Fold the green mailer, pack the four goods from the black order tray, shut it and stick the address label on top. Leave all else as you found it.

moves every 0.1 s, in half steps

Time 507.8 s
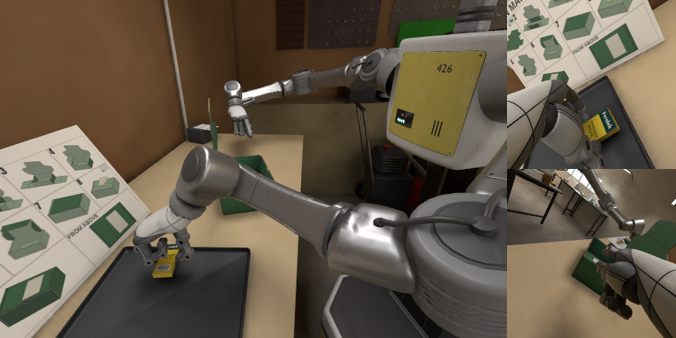C525 R486580488505597476517476405000t530605601i529655605m505537583r490534577e557532546 L453594345498600500600502507019t516474622i518426623m507452569r489455562e548544292

L584486519500496498500
L584484519
L585484523500498498500
L581482530500496498500
L578480536e505502495
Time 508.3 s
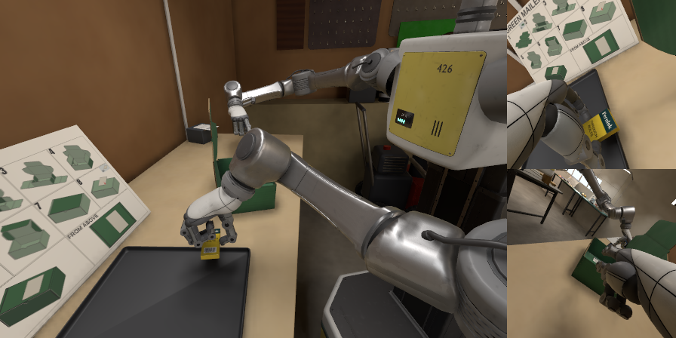C525 R486580488505597476517476405000t530605601i529655605m505537583r490534577e557532546 L475590352498600500599502511019t516474622i518426623m507452569r489455562e556546284

L573476541500498498500
L570472546500496498500t500495499i500503500r500499499
L571472549
L569472550498498498500t500494498i500505499e480500524
L550470560498496498500
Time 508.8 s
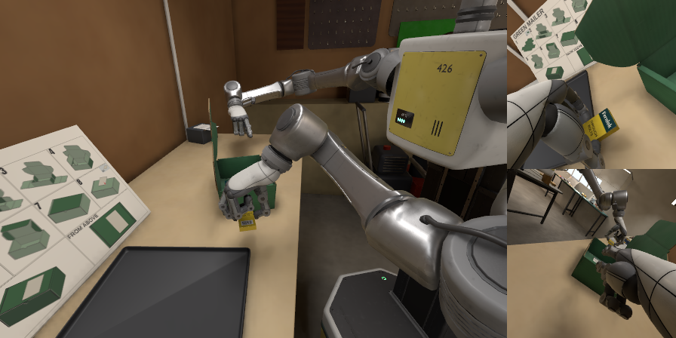C525 R486579488505597476517476405000t530605601i529655605m505537583r490534577e557532546 L493583365498600500599502514018t516473622i517425624m507452569r489454562e554547287

L529468572500496498500
L517472578500496498500
L513476579498496498500e448494575
L505484579e451482573
L496490581e452466569
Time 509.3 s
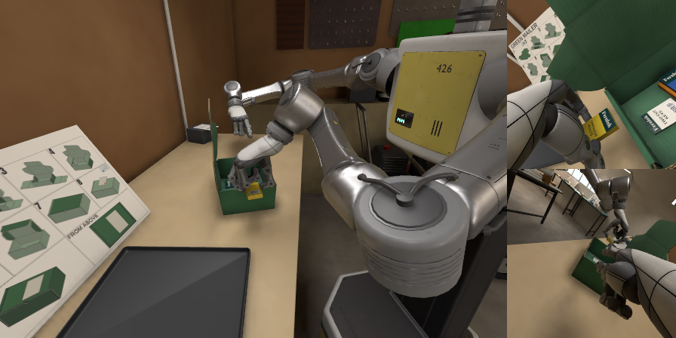C525 R486580488505597476517476405000t530605601i529655605m505537583r490534577e557532546 L496577387499600500599501517018t516473622i517425624m507452569r489454562e541546305

L489496584e457470572
L487500585
L487502585
L488508579t500496499i501506498e479500577
L491534557
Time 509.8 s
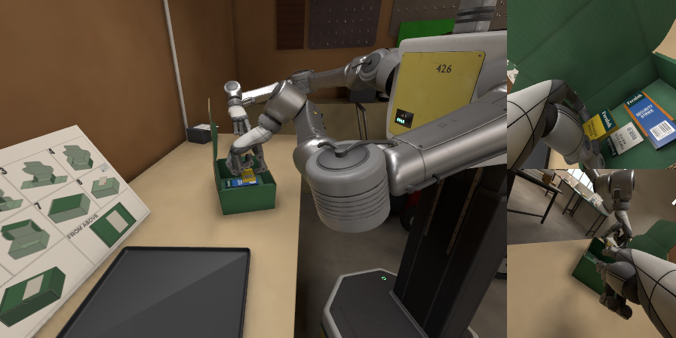C525 R486580488505597476517476405000t530605601i529655605m505537583r490534577e557532546 L492578408500600499599500517018t516473622i517425624m507452569r489454562e532542326

L497560532
L500568510t500495500
L500564500e512532501
L500550498
L501534496t500495499
